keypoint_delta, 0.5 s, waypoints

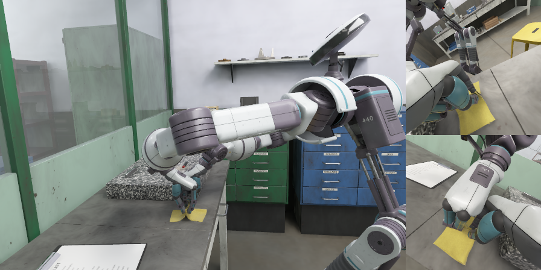R -80 515 1149, -2 98 -19, -100 -1 5, 0, tips 22 46 153, 26 66 156, 9 56 78. L -87 516 1087, 0 100 -6, -100 1 6, 0, tips 22 -48 152, 25 -70 154, 9 -55 78. Camera 1401, -1 19 98, 100 4 0

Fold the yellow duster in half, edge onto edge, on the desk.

R508488499t500515495i502485494m500500500 L509487500495500500504500499t500494498i501506498m500500500
